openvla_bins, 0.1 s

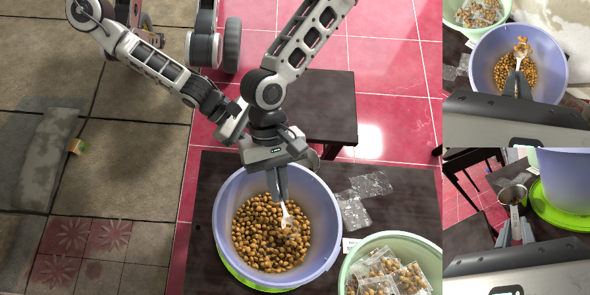R 107 -6 847, 79 57 23, -47 80 -36, 20. L 109 88 669, 20 88 44, -96 26 -8, 7. Camera 1176, -2 -42 -91

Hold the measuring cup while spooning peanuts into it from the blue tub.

128 128 128 128 128 128 24 131 116 128 125 130 129 0
